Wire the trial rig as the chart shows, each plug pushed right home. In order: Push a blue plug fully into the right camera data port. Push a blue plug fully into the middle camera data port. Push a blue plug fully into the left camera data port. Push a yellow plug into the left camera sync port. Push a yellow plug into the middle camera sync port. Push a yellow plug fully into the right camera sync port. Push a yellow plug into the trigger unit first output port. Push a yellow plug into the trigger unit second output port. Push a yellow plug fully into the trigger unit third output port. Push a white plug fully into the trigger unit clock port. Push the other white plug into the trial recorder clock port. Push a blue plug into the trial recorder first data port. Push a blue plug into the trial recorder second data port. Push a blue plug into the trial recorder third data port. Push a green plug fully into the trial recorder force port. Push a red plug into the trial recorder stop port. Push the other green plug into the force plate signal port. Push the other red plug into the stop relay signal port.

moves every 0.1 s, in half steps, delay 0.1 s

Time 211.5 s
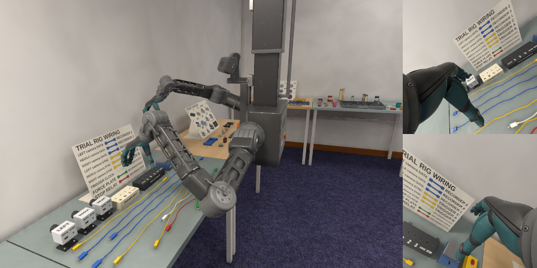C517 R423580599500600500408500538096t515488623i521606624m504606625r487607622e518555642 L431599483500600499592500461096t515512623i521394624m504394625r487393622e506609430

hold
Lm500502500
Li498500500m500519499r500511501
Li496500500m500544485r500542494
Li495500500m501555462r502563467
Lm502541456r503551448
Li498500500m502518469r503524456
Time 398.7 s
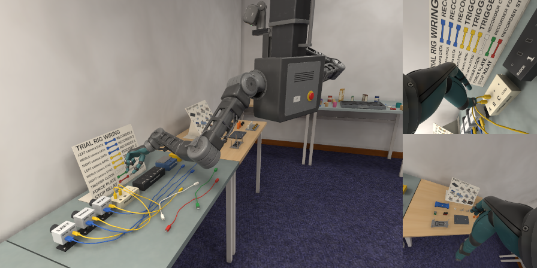C517 R603528677500600500439500579096t515488623i521606624m504606625r487607622e697524644 L406627530467578448589508455012t515472624i515434625m506458572r490460566e496584471

L543450493535500481500e531488462
L543460493533502481500
L547476492533502481500
L553490494535502483500
L555498494535500483500
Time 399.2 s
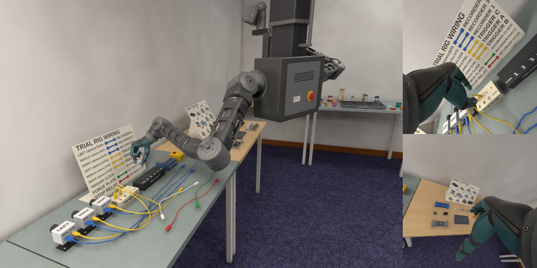C517 R602528677500600500439500579096t515488623i521606624m504606625r487607622e697524644 L418617530480595474590507456012t515472624i515434625m507457574r490460566e505582462

L553500492535500483500
L553500492533502481500
L555500492533502481500
L553500492535502483500
L553502492535500483500e565498484
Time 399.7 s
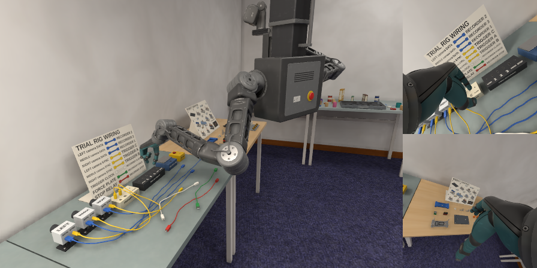C517 R603528677500600500439500579096t515488623i521606624m504606625r487607622e697524644 L432617529495600504590506457012t515472624i515434625m507457574r490460566e522585458

L553508492535502481500e565496486
L553514492535502481500e563498492
L549532491535500483500e566502499
L549554491533500483500e565504504
L547576492535502483500
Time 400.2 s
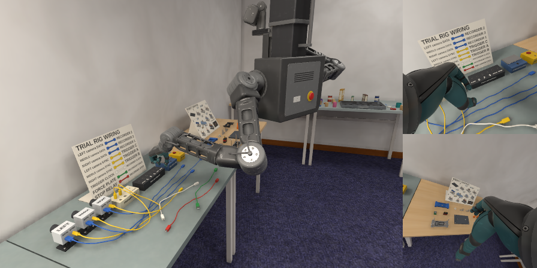C517 R603528677500600500439500579096t515488623i521606624m504606625r487607622e697524644 L446621528510594534591505458012t515472624i515434625m507457574r490460566e539585455

L545590494535502483500
L542598495533500483500
L535598500528500484500
L522588511519500490500
L510572519512500494500e491520521
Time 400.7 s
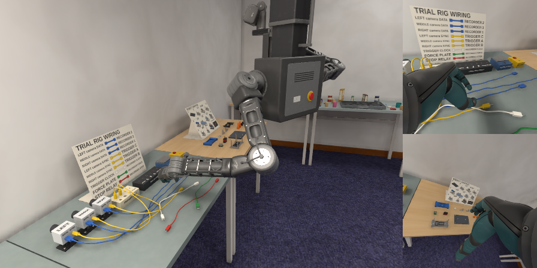C517 R603528677500600500439500579096t515488623i521606624m504606625r487607622e697524644 L457644529523579557591504458012t515472624i515434625m507457574r490460566e550588460

L500550518e485512511
L497534512
L498518508
hold
L500500500
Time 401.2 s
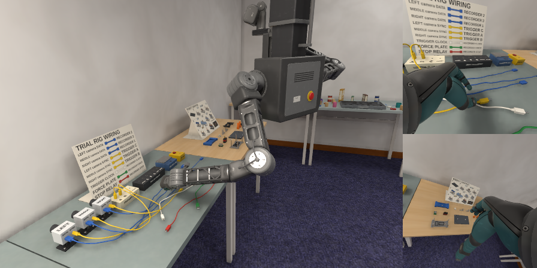C517 R603528677500600500439500579096t515488623i521606624m504606625r487607622e697524644 L458653532524576560591504458012t515472624i515434625m507457574r490460566e548592464

hold
hold
hold
L506506510500502500500
L512512519
L520518529500502500500
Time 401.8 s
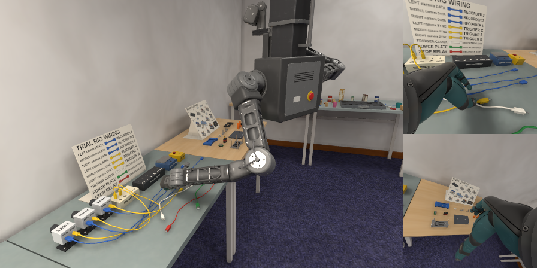C517 R603528677500600500439500579096t515488623i521606624m504606625r487607622e697524644 L458654533524577560591504458012t515472624i515434625m507457574r490460566e548592464

L521522534500502500500e498500500
L518530529e488494491
L510532519
L506530510
L505524507500500500500
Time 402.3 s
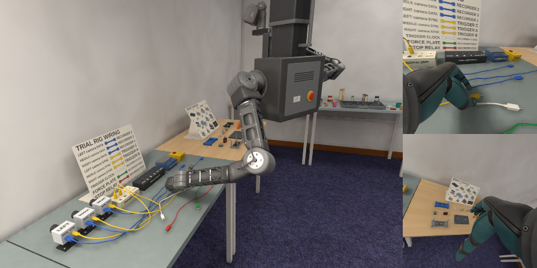C517 R602528677500600500439500579096t515488623i521606624m504606625r487607622e697524644 L462660539525577559590504457012t515472624i515434625m507457574r490460566e547592465

L501514504
hold
Lt499500501
Lt498500501
hold
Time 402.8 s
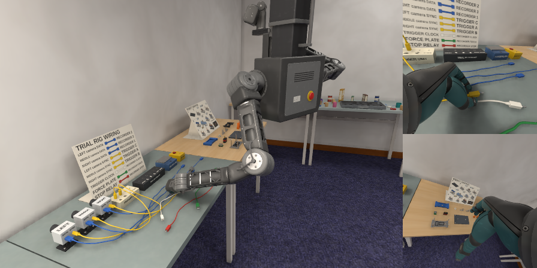C517 R602528677500600500439500579096t515488623i521606624m504606625r487607622e697524644 L462663540525577559590504457012t517472624i515434625m507457574r490460566e547594466

Lt497500500
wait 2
Lt498495500i500505500
hold
Lt499494500i501506500
Lt498493499i501506500
Lt498493499i501505500
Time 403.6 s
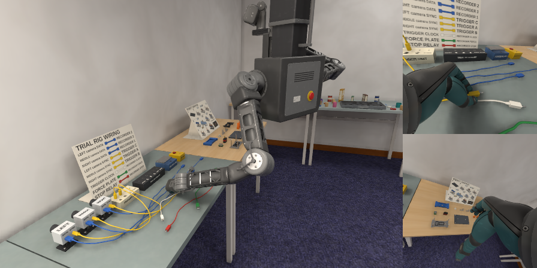C517 R603528676500600500439500579096t515488623i521606624m504606625r487607622e697524644 L463663540526576559590503457007t517470625i515439626m507457574r490460566e547594466

Lt498494499i501506500
Lt498498499i500502499
Lt498491497i501509497m499500499r500500499
Lt499483495i502516494m500500497r500500497
Lt500478492i504520492
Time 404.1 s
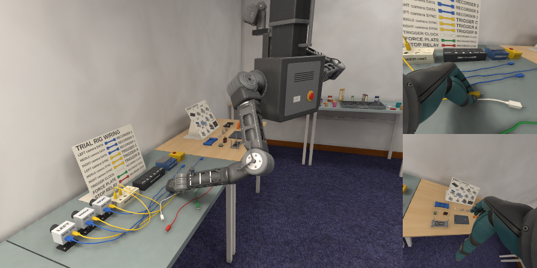C517 R603528677500600500439500579096t515488623i521606624m504606625r487607622e697524644 L463663541526576559590503457002t517467625i516443625m506457574r490460566e547594466

Lt500479493m500500497r500500497
Lm500500497r500500497
L500502500m500500497
Li493516493m500500497r500500497
hold
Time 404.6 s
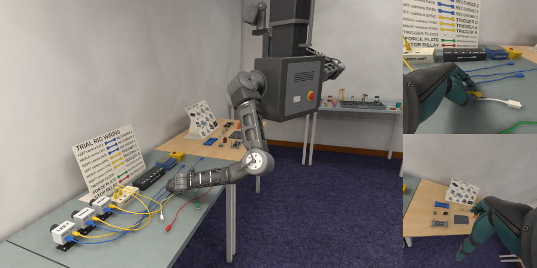C517 R603528677500600500439500579096t515488623i521606624m504606625r487607622e697524644 L463663541526576559590503457000t517466625i526446626m506456569r490460561e547594466

Li495517492m500500497r500499497
hold
Li504519492m500500497r500499498
hold
Lm500499498r500499499
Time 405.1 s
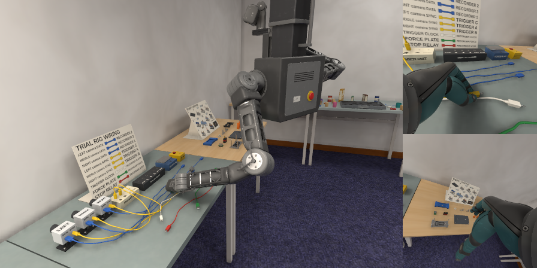C517 R603528677500600500439500579096t515488623i521606624m504606625r487607622e697524644 L463663541526576559590504457000t518465625i518444626m506456565r490458557e547594466

hold
Li490515494m500499499r499499499
hold
Li493517492
Lt500480493i502521491
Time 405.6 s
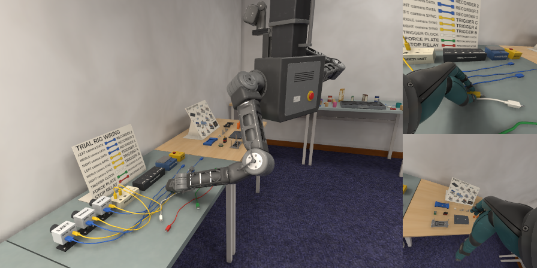C517 R603528677500600500439500579096t515488623i521606624m504606625r487607622e697524644 L463663541526576559590503457001t517465625i517444626m506455563r489457556e547594466

hold
hold
L502488498
L507472497
L508448494496502499500t502482494i493516493
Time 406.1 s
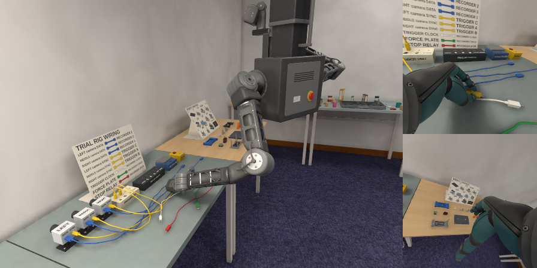C517 R603528677500600500439500579096t515488623i521606624m504606625r487607622e697524644 L463662541526576559590503457000t514464624i526446626m506455563r489457556e547593466

L507428489492504498500t505490497i492510496
L500412482482508496500t508490497i495511495
L496404474473512494500t509486496i501515494
L489410475467514492500t507482494i503517493
L483424478465514492500t505480493i503519492
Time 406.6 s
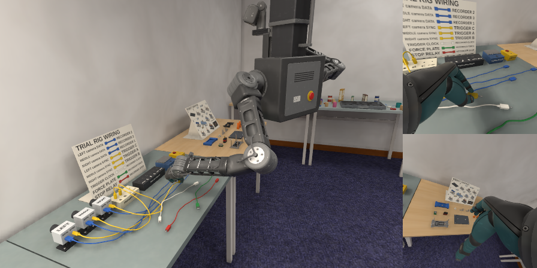C517 R603528677500600500439500579096t515488623i521606624m504606625r487607622e697524644 L464644536530582548588496452000t510465624i516444626m506455563r489457556e545584455

L475446484465512492500t505479493
L464464488464510494500
L454482494464508494500t505482494i503518493
L449492497463508494500t504487496i502513495
L445498500462506495500t504490498i502510497
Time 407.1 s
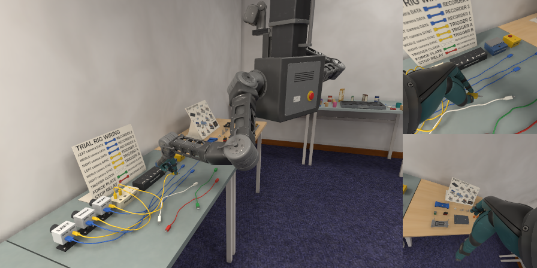C517 R603528677500600500439500579096t515488623i521606624m504606625r487607622e697524644 L457632530538591518582475449000t509464624i516445626m506455563r489457556e526575449

L443498499461504499500t504490497
L441500497461502501500t503489497
L441500497462502504500
L439500496463502510500
L437498496464500514500
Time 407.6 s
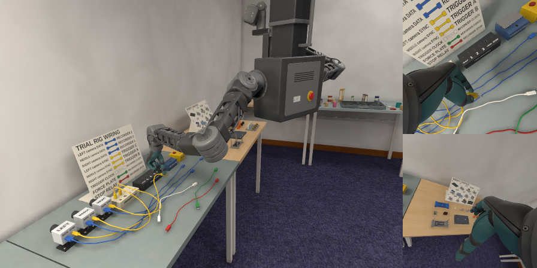C517 R603528677500600500439500579096t515488623i521606624m504606625r487607622e697524644 L443632528540591486580458458000t509465624i517444626m506455563r489457556e500568454

L437500496465500519500t503490497
L439500496468502522500
L443502499471504526500
L442502501475506529500e462482530
L444504504479510530500
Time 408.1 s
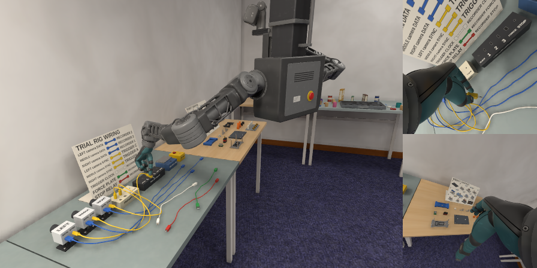C517 R602528677500600500439500579096t515488623i521606624m504606625r487607622e697524644 L426632526524588459587461469000t509465624i517444626m506455563r489457556e483558463

L445504506479512530500
L447506506480512532500
L447504508480512532500
L449508507483514531500t503489497i501511496
L449508507483514531500t503487496i502513495
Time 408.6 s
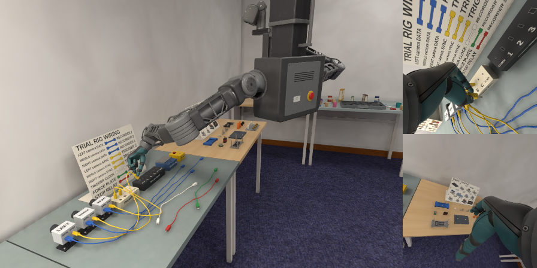C517 R603528677500600500439500579096t515488623i521606624m504606625r487607622e697523644 L411633527497582442592480466000t509465624i517444626m506455563r489457556e477560470

L450514505483514531500t503489497i502511496
L451518507483512531500t503487496i502512495
L460532505486510526500t504485496i501513495
L472544504490508518500t504483495i501515494
L487546501t506481494i502517493
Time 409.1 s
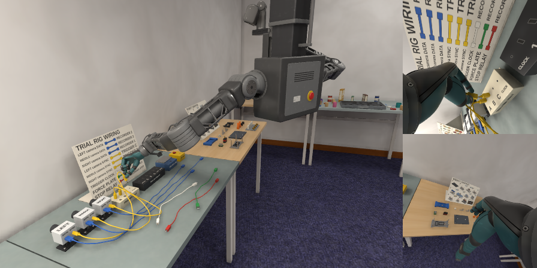C517 R603528677500600500439500579096t515488623i521606624m504606625r487607622e697523644 L398636528470568433590498458000t507464624i517445626m506455563r489457556e478569477

L496538501497502503500t506480493i503519492
L498522500t506485495i502515494
L500510498t506491498i501509497
Lt507491498
hold
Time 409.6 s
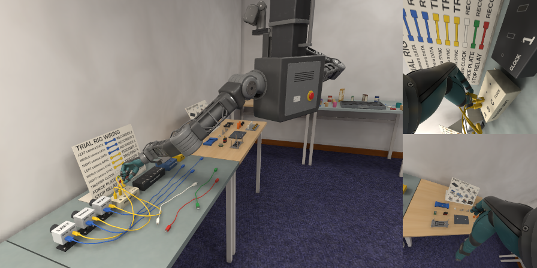C517 R603528677500600500439500579096t515488623i521606624m504606625r487607622e697523644 L396644529466565432590500456000t505464623i516445626m506455563r489457556e479574481

Li501509497
hold
hold
L500500500508500508500
L502502500517500514500
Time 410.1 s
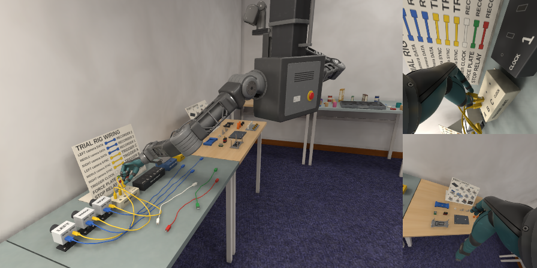C517 R603528677500600500439500579096t515488623i521606624m504606625r487607622e697523644 L396644528466565432590500456000t508464624i517444626m506455563r489457556e479574480

L502504498523500517500
L502504498523500517500
L502502498522500519500
L502504498522500519500
L502504498523502517500
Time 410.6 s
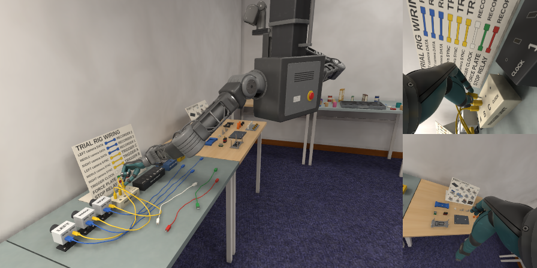C517 R603528677500600500439500579096t515488623i521606624m504606625r487607622e697523644 L396645529457571444588520458000t508464624i517444626m506455563r489457556e482574476

L502504498521500515500
L502502498512500511500
L500502500505500505500
hold
hold
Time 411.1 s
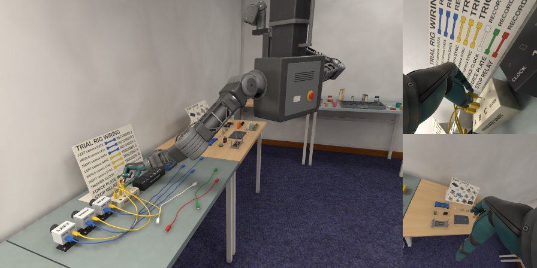C517 R603528677500600500439500579096t515488623i521606624m504606625r487607622e697523644 L396645529449573454585535461000t508464624i517444626m506455563r489457556e485575473

hold
hold
L502502498495500503500
L504504499490500506500
L506506501490500508500
L506504501492500508500
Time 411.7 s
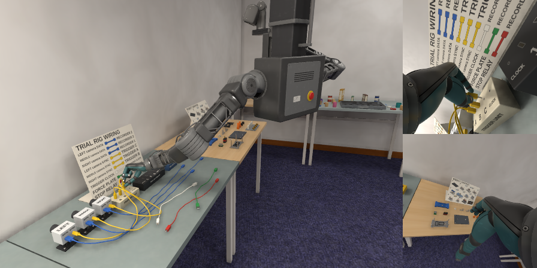C517 R603528677500600500439500579096t515488623i521606624m504606625r487607622e697523644 L397646529447570452584536460000t508464624i517444626m506455563r489457556e486576474

L504508501495500505500
L502512500
L500514500
L500516500
hold
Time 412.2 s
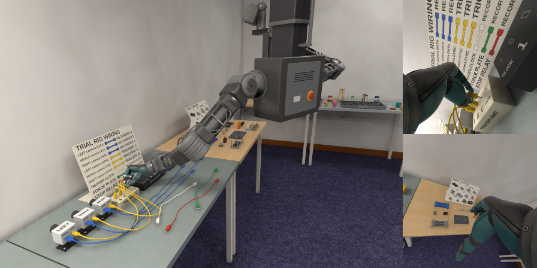C517 R603528677500600500439500579096t515488623i521606624m504606625r487607622e697523644 L397648529445566449583538459000t508464624i517444626m506455563r489457556e487579476

L502508498t504488497i501512496
Lt505487496i502514494
Lt506485496i503516494
Lt506484495i503518493
Lt506482494i502519492
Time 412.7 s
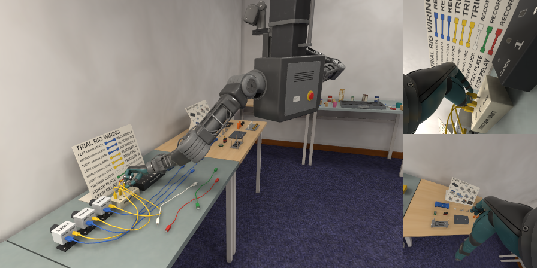C517 R602528677500600500439500579096t515488623i521606624m504606625r487607622e697523644 L397649529445566449583538459000t507463623i517444626m506455563r489457556e487579476

Li502521491
Lt507482494i504521491
hold
hold
L505508497499500506500t509473488i504530484m500500501r500500501
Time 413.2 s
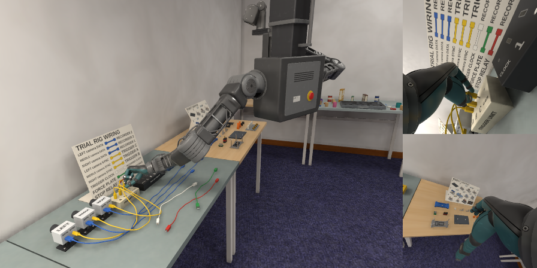C517 R602528677500600500439500579096t515488623i521606624m504606625r487607622e697523644 L397649529444566449583538459000t506462623i518445626m506455563r489457556e487579476

L507512495497500512500t512462479i508539474
L509516496t513461478i508540473e503510507
L510518494i508541473
L509520490t515463480i508540474m500500499r500500499
L511522488
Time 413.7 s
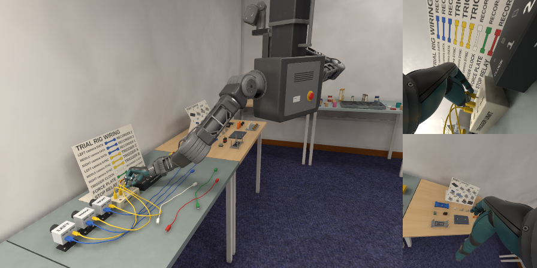C517 R602528677500600500439500579096t515488623i521606624m504606625r487607622e697524644 L397650530440562449580543458000t503459622i517445625m506455564r489457557e487581477

L513522489
L511520488t519466482
L511522488497498497500
L511524488
L511524488t521468483
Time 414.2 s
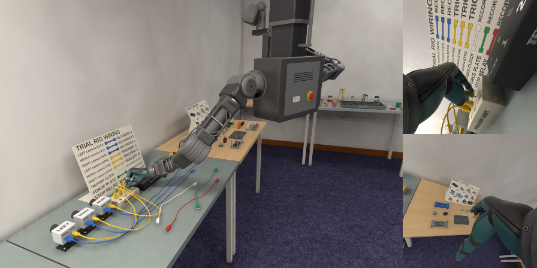C517 R602528677500600500439500579096t515488623i521606624m504606625r487607622e697524644 L397651530440562450580543458000t500456620i517445626m507455563r489457556e488582478

hold
L511522488
Lt523469483
Lt520468482
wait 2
L506510493498500498500t511483494i503523490
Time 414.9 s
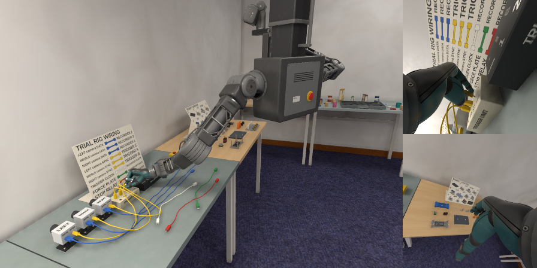C517 R602528677500600500439500579096t515488623i521606624m504606625r487607622e697524644 L398652530440562449580544458000t498454619i517445626m507455563r489457556e488583479

L502500498498500500500t501501500i500501500
L500498498t501503501i500498500
L498496498t501504500i499496499
L495490497t506508502i499494499m500500502r500501502
L495482497500500500500t512510504i498494499m500503504r501502506
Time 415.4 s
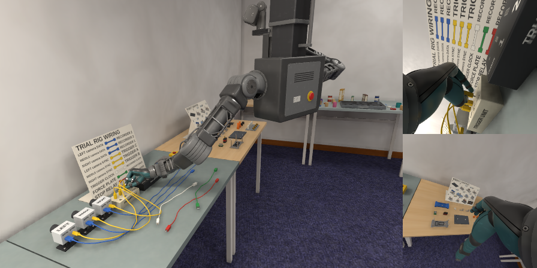C517 R603528677500600500439500579096t515488623i521606624m504606625r487607622e697524645 L398652530440561449580543458000t497458620i517442626m507455563r489457556e488583479

L495474495t515510504m500500505r501502508
L493470494t511505502i499499500m500500504r501502506
L495476495t506501501m500500507r500500504
L495480497r500500503
Li500501500m500500505
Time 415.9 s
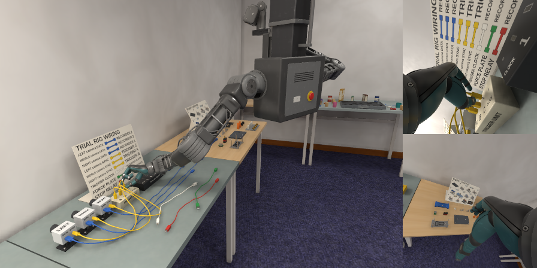C517 R603528677500600500439500579096t515488623i521606624m504606625r487607622e697524644 L396646528440561449580543458008t514469624i515437625m507456569r490460564e487579476

hold
hold
L498498498t501495500i500504500
L497494495
Li501505500
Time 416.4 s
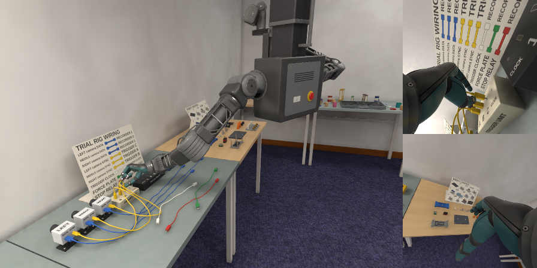C517 R603528677500600500439500579096t515488623i521606624m504606625r487607622e697524644 L396644528440561449580543458004t515467624i515439625m507456574r490460566e486578475

Lt500501500i500505500
L500500500i500505500
L502502500i500505500
L505506497i501506500
L509512496i501506499
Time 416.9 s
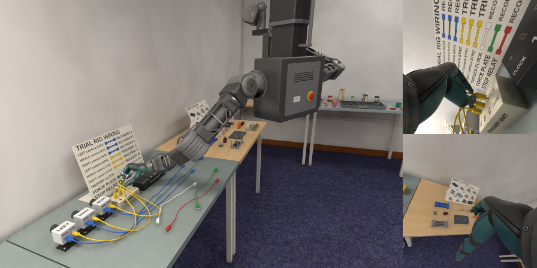C517 R603528677500600500439500579096t515488623i521606624m504606625r487607622e697524644 L396644528440561449580543458002t514467624i516445626m507456574r490460566e486578475

L512518494i501507498
L511520496t502492498i501508497r500500499
L511522496t503485496i503515494m500500497r500500497
L513526495t503480493i504522491
L515528495m500500497r500500497
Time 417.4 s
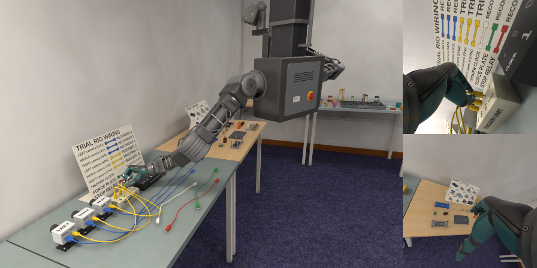C517 R602528677500600500439500579096t515488623i521606624m504606625r487607622e697524644 L397646527439561449579544458000t514463624i516444627m507456573r490460564e487579475

L515528495m500500497r500500497
L513526497t503486495m500500497
L513522497m500500497r500500497
L506512499i505528489m500500497r500500497
L500500502
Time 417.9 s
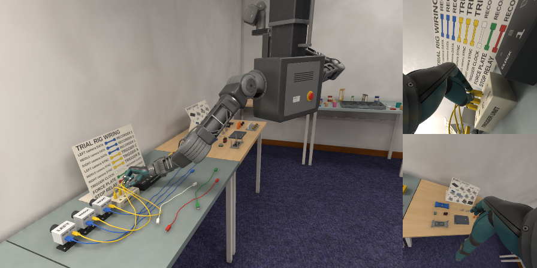C517 R602528677500600500439500579096t515488623i521606624m504606625r487607622e697524644 L398648527439560449579545458000t514460623i515441627m507456568r490460560e488580475

L493490503m500500497r500499498e489488502
L493486505e489488502
Lt502486495i504522492m500500497r500499498
Lt502483494i504522491m500499498r500499499
Lt502481493i504522491
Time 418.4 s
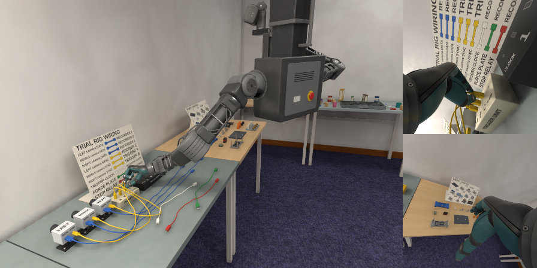C517 R603528677500600500439500579096t515488623i521606624m504606625r487607622e697523644 L397647527440561449580543458000t515465624i516447626m507456564r490458557e487578475

Lt502480493r499499499
hold
L498494500
hold
Lt505482494i503519491
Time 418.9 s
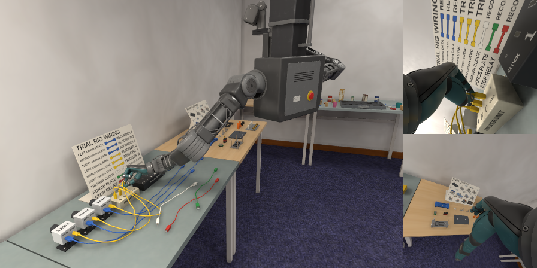C517 R602528677500600500439500579096t515488623i521606624m504606625r487607622e697523644 L396646527440561449580543458000t512463623i518451625m507455563r489457556e486578475

Lt505484495i502516493m500500501r500500501
L504500501t504493498i500504498m500501505r501501504
L506502501t504503500i498490501m499499507r501503507
Lt504506501i498484502m499501509r500501506
Lt503507501i498487500m500501507r500501506
L504502501t502507501r500500504
L502500500t501503500i499499499
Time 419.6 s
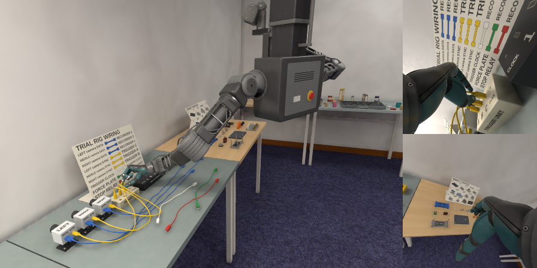C517 R603528677500600500439500579096t515488623i521606624m504606625r487607622e697523644 L397646527440561449580544458005t515467624i516438626m506456573r490459563e487578475

Lt500501500
L502500502t499499500i500501500
L502500502
Lt500499500
hold
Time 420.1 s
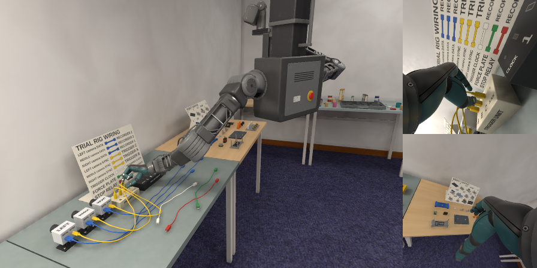C517 R603528677500600500439500579096t515488623i521606624m504606625r487607622e697523644 L397646528440561449580543458007t515469624i515438625m507457574r490460566e487578475

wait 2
Lt500495500i501504500
L500502500
Lt500495500i500505500
Lt500495500i500504500
Lt500501500i500505500
L500502500i501506500
